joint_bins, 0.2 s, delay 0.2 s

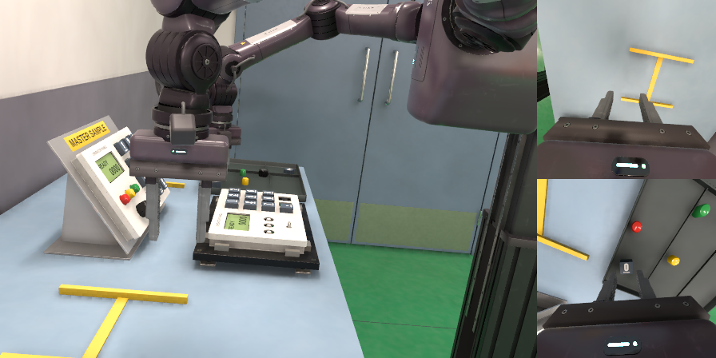R joints 94 31 -124 70 -61 13 1, 571 -256 53, -1 0 -100, -77 -64 1, 35. L joints 115 69 -126 103 -76 5 -133, 445 383 150, 0 0 -100, 97 26 0, 46. Torso joints 782. Base. Camera 263 893 378, 14 -95 -27, -98 -17 9

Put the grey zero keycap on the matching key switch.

123 126 128 123 131 126 130 74 128 128 128 128 128 128 128 107 128 128 128 128
